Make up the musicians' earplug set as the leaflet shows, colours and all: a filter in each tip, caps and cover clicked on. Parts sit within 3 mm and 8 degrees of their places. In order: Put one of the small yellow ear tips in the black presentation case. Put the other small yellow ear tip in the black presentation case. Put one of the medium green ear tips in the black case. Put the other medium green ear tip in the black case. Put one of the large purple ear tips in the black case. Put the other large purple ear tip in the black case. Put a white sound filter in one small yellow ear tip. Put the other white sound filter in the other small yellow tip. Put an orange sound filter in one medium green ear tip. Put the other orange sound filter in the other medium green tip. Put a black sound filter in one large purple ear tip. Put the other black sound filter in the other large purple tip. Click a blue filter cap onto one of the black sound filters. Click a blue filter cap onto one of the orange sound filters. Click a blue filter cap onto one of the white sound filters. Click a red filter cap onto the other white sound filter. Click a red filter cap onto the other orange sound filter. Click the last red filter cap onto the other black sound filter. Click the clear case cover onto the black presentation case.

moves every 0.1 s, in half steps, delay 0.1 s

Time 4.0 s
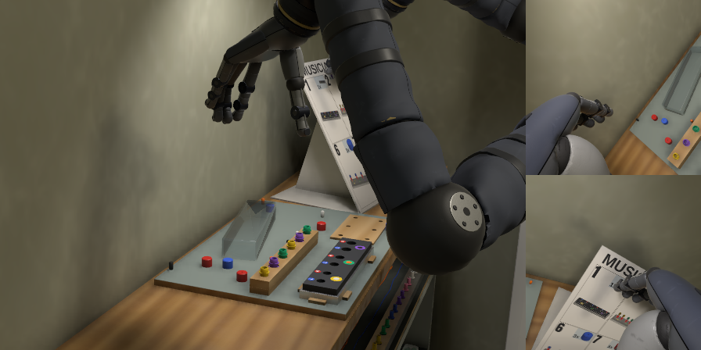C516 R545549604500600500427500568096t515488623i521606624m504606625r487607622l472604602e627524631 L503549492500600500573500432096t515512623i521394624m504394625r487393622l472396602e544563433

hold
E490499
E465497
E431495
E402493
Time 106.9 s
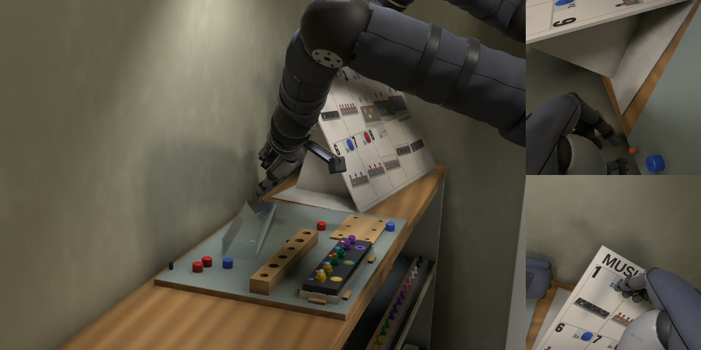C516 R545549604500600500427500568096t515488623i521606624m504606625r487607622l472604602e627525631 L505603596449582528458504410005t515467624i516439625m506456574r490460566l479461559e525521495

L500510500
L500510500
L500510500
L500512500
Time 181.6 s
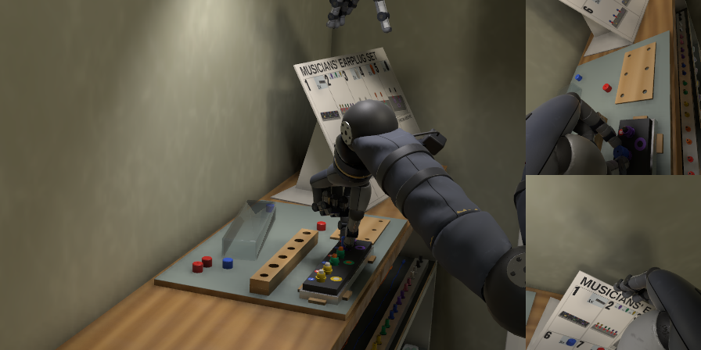C516 R545527604500600500427500568096t515488623i521606624m504606625r487607622l472604602e627503631 L535600527499600505519505402004t515467624i516441625m506455563r490458556l478459551e571581435

L500502500
hold
L500502500
hold
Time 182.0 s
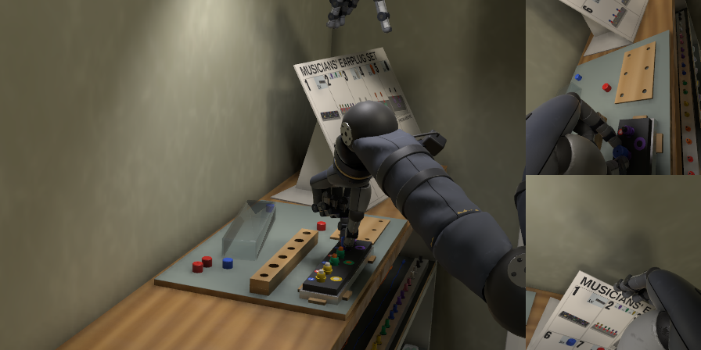C516 R545527604500600500427500568096t515488623i521606624m504606625r487607622l472604602e627503631 L535600527499600505519505402003t515467624i516441625m506455563r490458556l478459551e571581435

hold
L502498500
L502496498
L500494498
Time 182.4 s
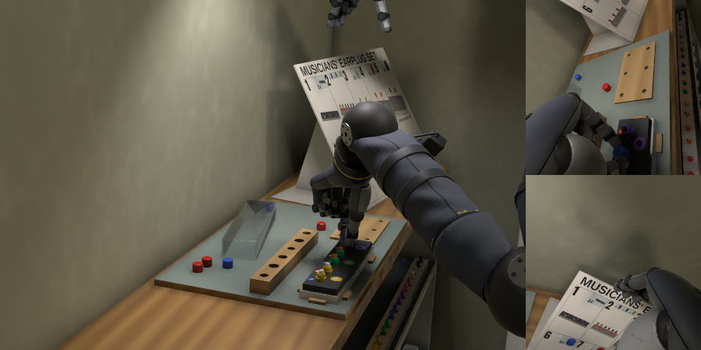C516 R545527604500600500427500568096t515488623i521606624m504606625r487607622l472604602e627503631 L535600527499600505519505402003t515467624i516441626m506455563r490458556l478459551e572581435

hold
hold
hold
hold
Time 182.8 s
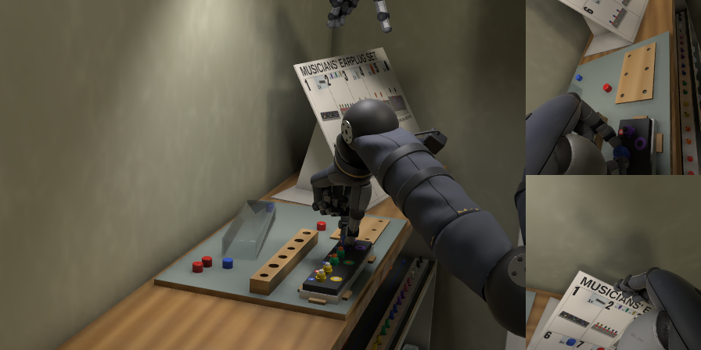C516 R545527604500600500427500568096t515488623i521606624m504606625r487607622l472604602e627503631 L535600527499600505519505402003t515467624i516441626m506455563r490458556l478459551e571581435

L502502500
L502504500
L500504502
hold
L500500500
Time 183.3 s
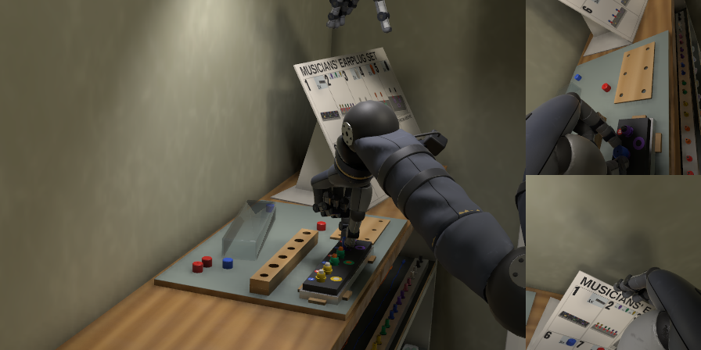C516 R545527604500600500427500568096t515488623i521606624m504606625r487607622l472604602e627503631 L535600527499600505519505402003t515467624i516441626m506455563r490458556l478459551e572581435

hold
hold
Lt501494499i501506498r500499500
Lt500498499i500502499
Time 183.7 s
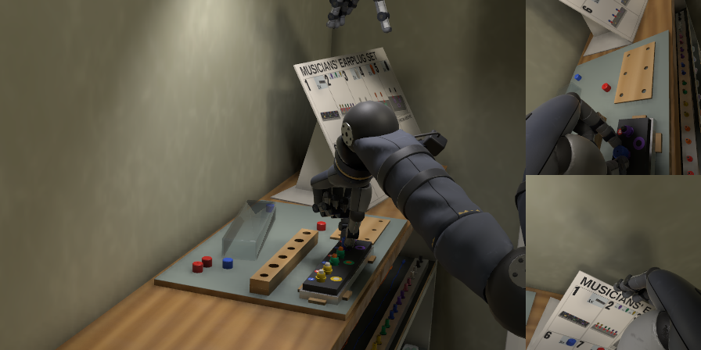C516 R545527604500600500427500568096t515488623i521606624m504606625r487607622l472604602e627503631 L535600527499600505519505402003t515467624i516441626m506455563r490458556l478459551e572581435

Lt500501500i500499500r500501500
Lt500502500i500498500r500501500
Lt500503500i499497500
Lt500504500i499496500
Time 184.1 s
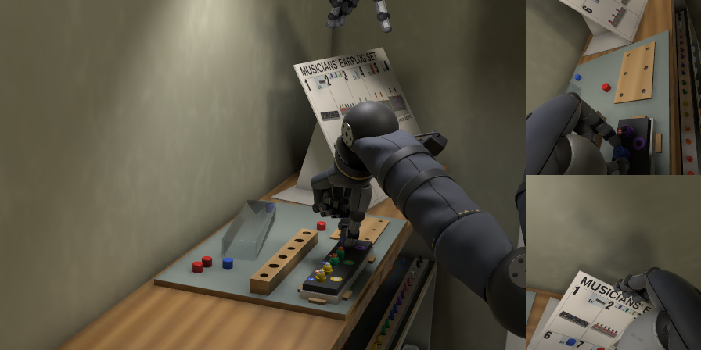C516 R545527604500600500427500568096t515488623i521606624m504606625r487607622l472604602e627503631 L535600527499600505519505402006t515469624i516439626m506455563r490458556l478459551e572581435

Li499496500m500500501
Lt500501500i500496500m500500502r500502503l500501503
Li500498500m500501507r500501506
Lt500501500m500501505r500501505l501502506
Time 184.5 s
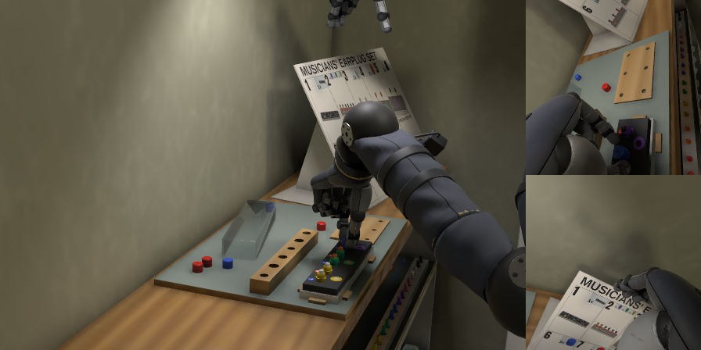C516 R545527604500600500427500568096t515488623i521606624m504606625r487607622l472604602e627503631 L535600527499600505519505402012t515472624i515435625m506456564r491459558l478460552e572581435

Lt500501500m500502505
Lm500501504r500500502
Lr500500502l500500502
Ll500500502
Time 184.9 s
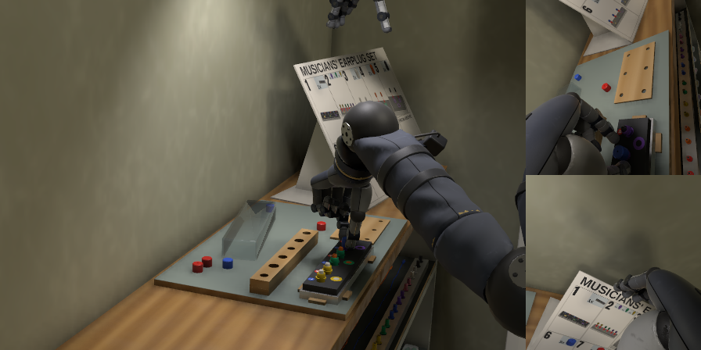C516 R545527604500600500427500568096t515488623i521606624m504606625r487607622l472604602e627503631 L535600527499600505519505402011t515472624i515434626m506458571r491460562l479461557e572581435

Lm500500502r500500502
L500498500m500499502r500500502
L500490500l500500501
L500480500r500500502
L500474502m500499501
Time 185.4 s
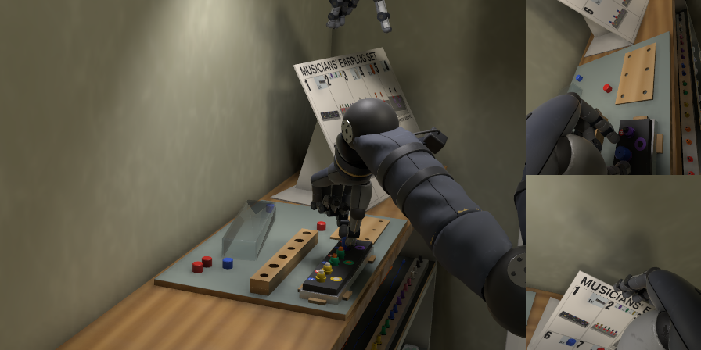C516 R545527604500600500427500568096t515488623i521606624m504606625r487607622l472604602e627503631 L535599527499600505519505402012t515472624i515434626m506457573r491460565l479461559e571581435

L498474508
L492484520
L487494530
L483498538500498502500
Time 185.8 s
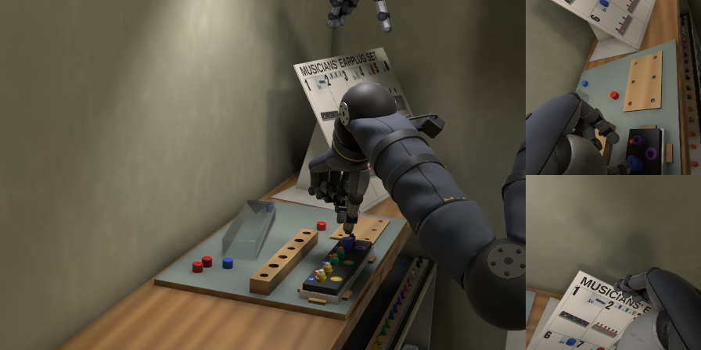C516 R545527604500600500427500568096t515488623i521606624m504606625r487607622l472604602e627503631 L534594530499600505519505402012t515472624i515434626m506456574r491460566l479461560e566580437

L481500544498496506500e473526553
L481500548498496508500e485548572
L481500550498496508500e490548578
L481500552498496510500e487538574
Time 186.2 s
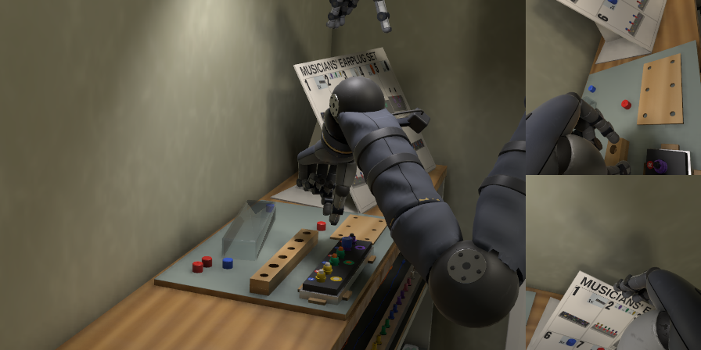C516 R545527604500600500427500568096t515488623i521606624m504606625r487607622l472604602e627503631 L529594540495600503521504402012t515472624i515434626m506456574r491460566l479461560e560585448

L479500552498496510500e487528570
L479500552498494510500e487522568
L479500554498494510500e487516566
L477500556498496512500e487512564
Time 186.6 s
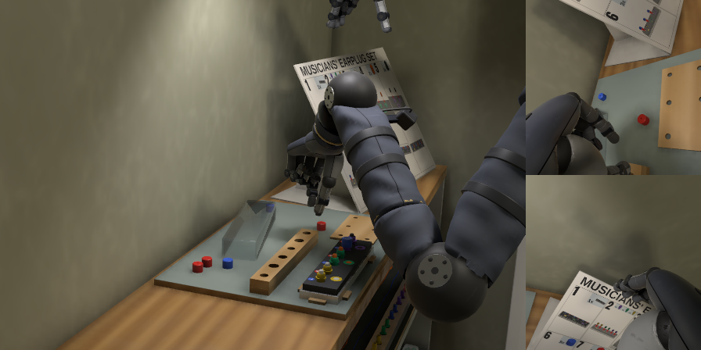C516 R545527604500600500427500568096t515488623i521606624m504606625r487607622l472604602e627503631 L524595552487599501524504403012t515472624i515434626m506456574r491460566l479461560e557592464

L477500556496496512500e487506562
L477500554498494510500e487504558
L477500554498494510500e489502554
L477502554498494510500e491500552
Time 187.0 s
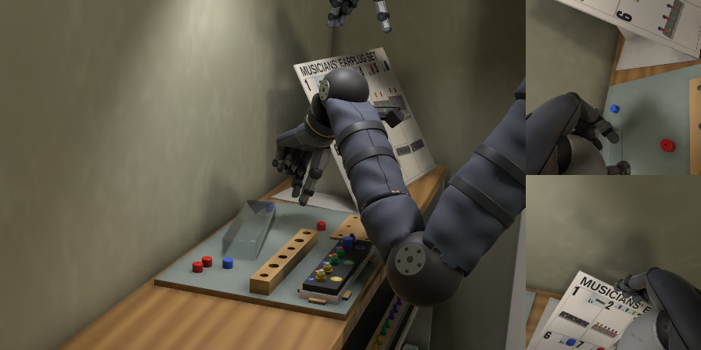C516 R545527604500600500427500568096t515488623i521606624m504606625r487607622l472604602e627503631 L518595564480598498528504404012t515472624i515434626m506456574r491460566l479461560e554593478

L477502552498496510500e493498550
L479502550498496510500
L481502548498496510500
L481502546498496510500
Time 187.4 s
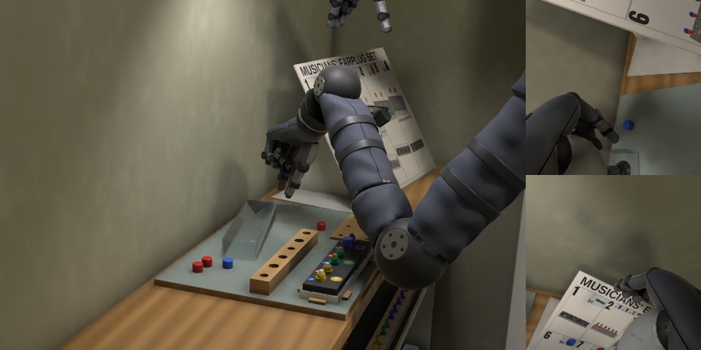C516 R545527604500600500427500568096t515488623i521606624m504606625r487607622l472604602e627503631 L513595576473596495531504405012t515472624i515434626m506456574r491460566l479461560e552593490

L481500544498496510500
L485500540500496508500
L487504534500498506500
L490512522
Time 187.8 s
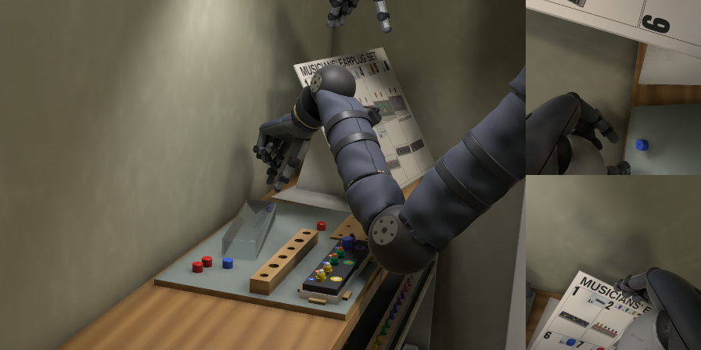C516 R545527604500600500427500568096t515488623i521606624m504606625r487607622l472604602e627503631 L509596585467594493533505406012t515472624i515434626m506456574r491460566l479461560e551591499

L494520510500500500500
L498526502
L500522500
L500512498
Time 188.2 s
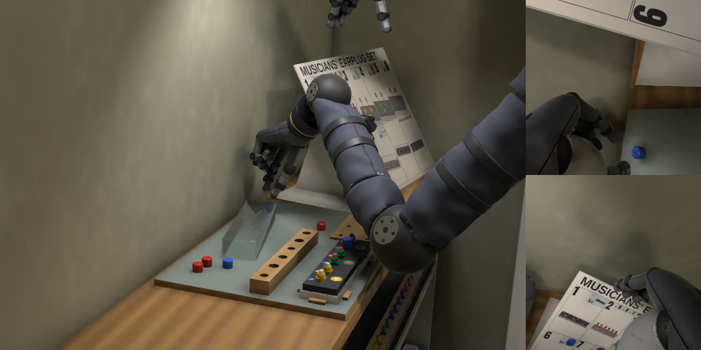C516 R545527604500600500427500568096t515488623i521606624m504606625r487607622l472604602e627503631 L508600587467594493533504406012t515472624i515434626m506456574r491460566l479461560e552591501

hold
L500500500
L500500500
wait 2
L500502500500502500500
L502506502500504500500
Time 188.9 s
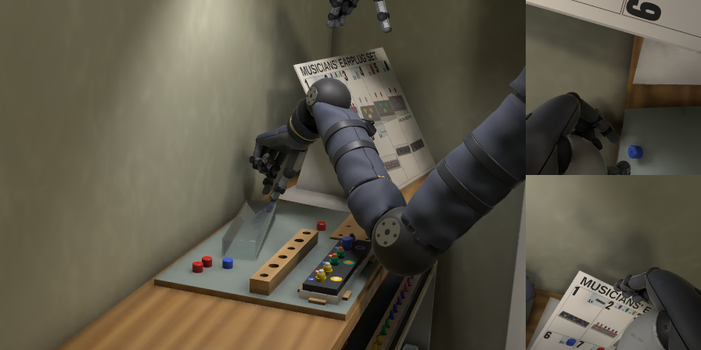C516 R545527604500600500427500568096t515488623i521606624m504606625r487607622l472604602e627503631 L508601587466594493533505406012t515472624i515434626m506456574r491460566l479461560e552592500

L504508502500508500500
L502508500500512500500
L500510500500512500500
L500512500500510500500
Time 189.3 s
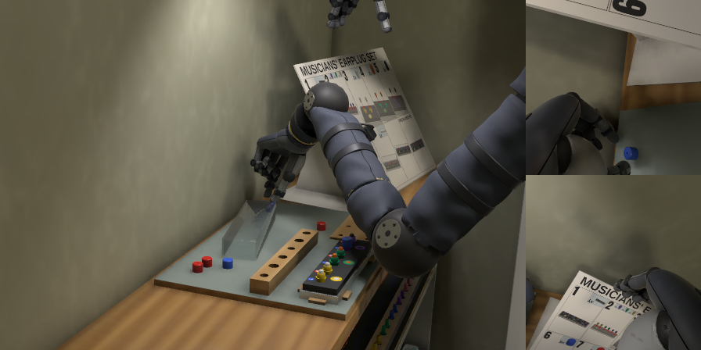C516 R545527604500600500427500568096t515488623i521606624m504606625r487607622l472604602e627503631 L508603587466594495527505404012t515472624i515434626m506456574r491460566l479461560e552592499

L500510500500508502500
L502510500
L502512500
L500510500
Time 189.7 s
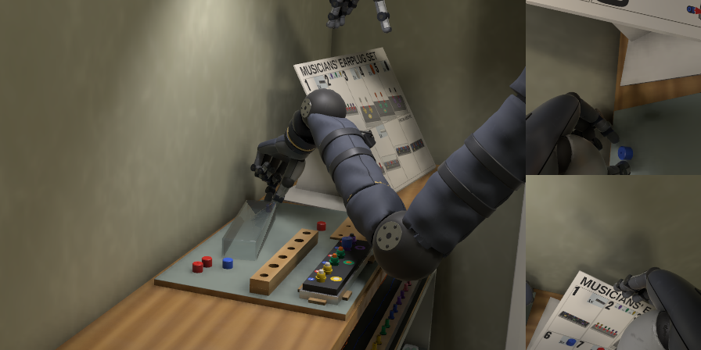C516 R545527604500600500427500568096t515488623i521606624m504606625r487607622l472604602e627503631 L508606588465594497522505403012t515472624i515434626m506456574r491460566l479461560e552592497

L500508500
hold
hold
Lt500498501i500504500
Lt500496500i500506500
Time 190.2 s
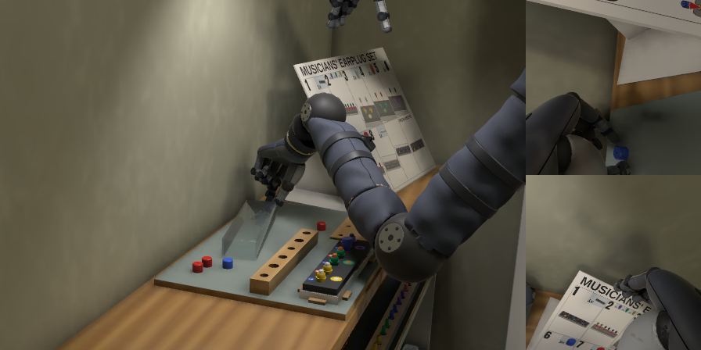C516 R545527604500600500427500568096t515488623i521606624m504606625r487607622l472604602e627503631 L508607588465594497522505403012t515472624i515434626m506456574r491460566l479461560e553593497

hold
Lt501494500i501506500
Li501506500
Lt501496500i501506500
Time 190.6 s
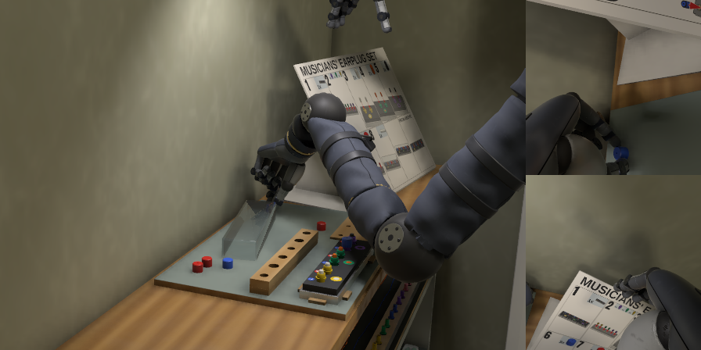C516 R545527604500600500427500568096t515488623i521606624m504606625r487607622l472604602e627503631 L508607588465594496522505403005t515469625i516440626m506456574r491460566l479461560e553593497

Lt501497498i501505498r500500499
Lt501493497i501508496m500500497r500500497l500499498
Lt501495498i501504498l501500497
Li500503499m500500497r500500497
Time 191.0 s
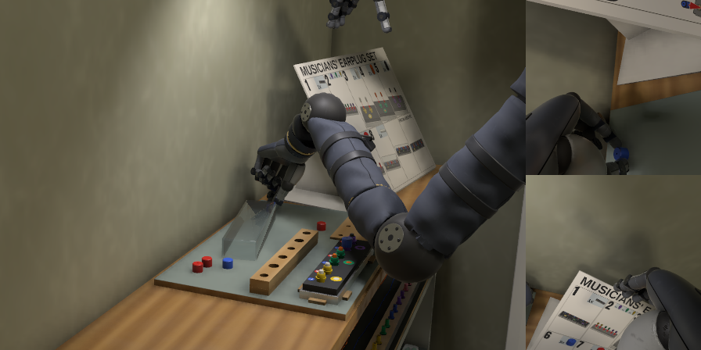C516 R545527604500600500427500568096t515488623i521606624m504606625r487607622l472604602e627503631 L508607588465594496522505403004t515469624i516443625m506456573r491460565l479461559e553593497

Lm500500497r499500497l500500498
Lt501496499m500500497l500499498
hold
Lr500499499
L500490500
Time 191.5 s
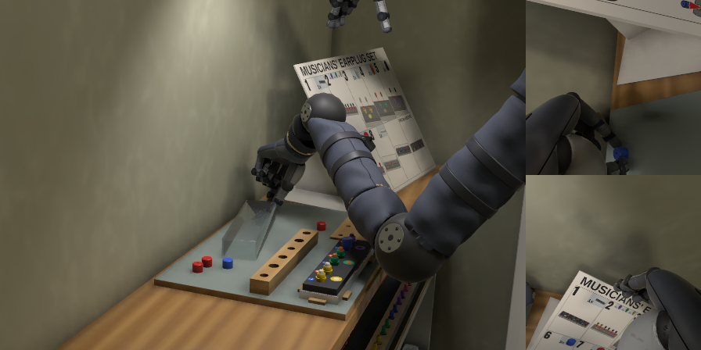C516 R545527604500600500427500568096t515488623i521606624m504606625r487607622l472604602e627503631 L508607588465594497522505403004t515468624i516442626m506456569r490460561l479460555e553593497

L500480500
L500472500
L500468500
L502468494
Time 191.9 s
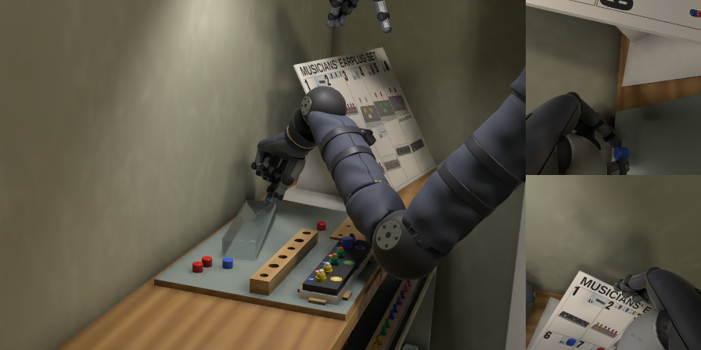C516 R545527604500600500427500568096t515488623i521606624m504606625r487607622l472604602e627503631 L508603588465594497522505403004t515468624i516442626m506456569r490459561l479460555e552592498

L506472486e488490490
L509480472500504498500
L511488460500510498500
L513494452500516500500
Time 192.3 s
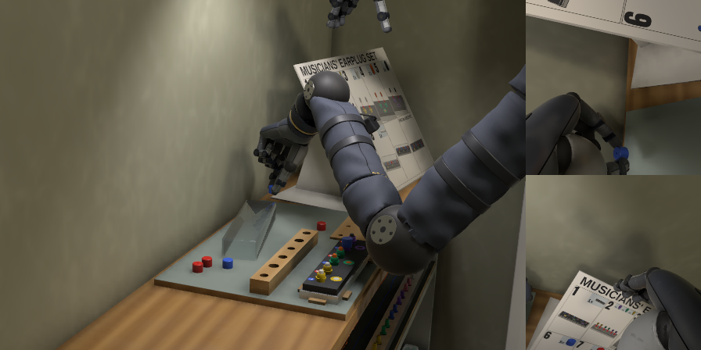C516 R545527604500600500427500568096t515488623i521606624m504606625r487607622l472604602e627503631 L509597584465594497521505402004t515468624i516442626m506456569r490459561l479460555e549590496

L513492450500522500500
L515492448500526500500
L515492444500526500500
L515492442500526498500t500495499i501505498m500500499r500499499l500500499
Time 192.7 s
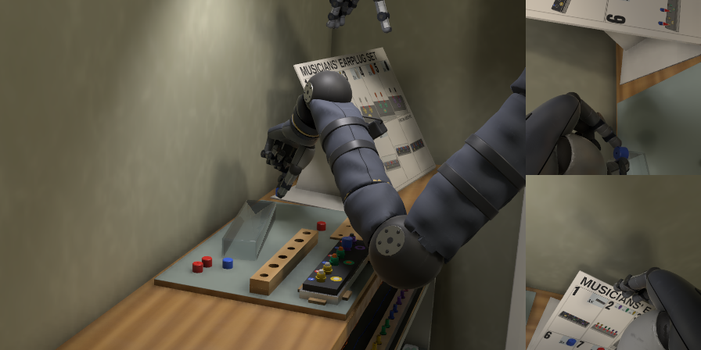C516 R545527604500600500427500568096t515488623i521606624m504606625r487607622l472604602e627503631 L512596573465594503505505400004t515468624i516442626m506456569r490459561l479460555e549590483

L515492442500528498500t500494499i501506498m500500498
L517496442498528500500t500493498i501507498m500500497r500499498l500499498
L517500442498528500500t501491498r500499498
L515500440500528498500i501507498m500500497r500499497l500499498
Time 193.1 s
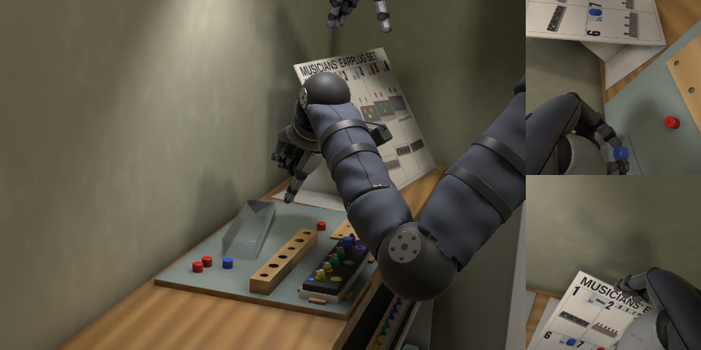C516 R545527604500600500427500568096t515488623i521606624m504606625r487607622l472604602e627503631 L516594561466594510484505401004t515468624i516442625m507456567r490458560l478460554e549587468

L515500438500528498500i501508497l500499498
L517502438500528500500m500499498r500499498
L517502440500530500500
L517500440498530500500
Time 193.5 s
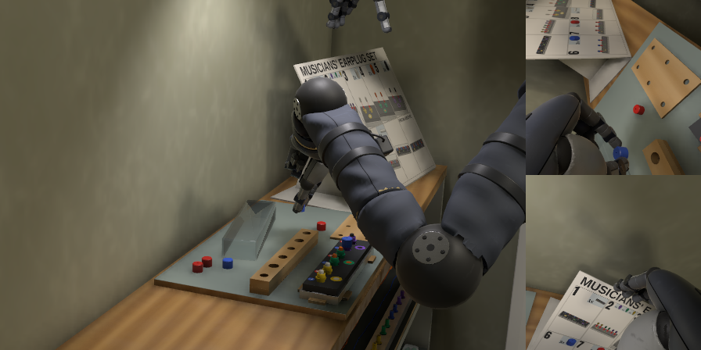C516 R545527604500600500427500568096t515488623i521606624m504606625r487607622l472604602e627503631 L520594547469594517463505407004t515468624i516442625m507456564r490457557l478458552e553582453

L515500440498528498500
L515500442500526498500
L515502444500526498500
L515502446498526500500
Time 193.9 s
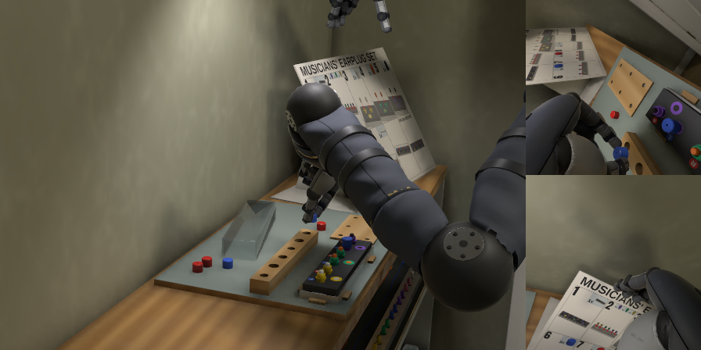C516 R545527604500600500427500568096t515488623i521606624m504606625r487607622l472604602e627503631 L524594534474594524444505417004t515468624i516442625m507455564r490457556l478458551e557578442

L513502448498524500500
L511502450498518500500
L511500454498512498500
L513500458498508498500
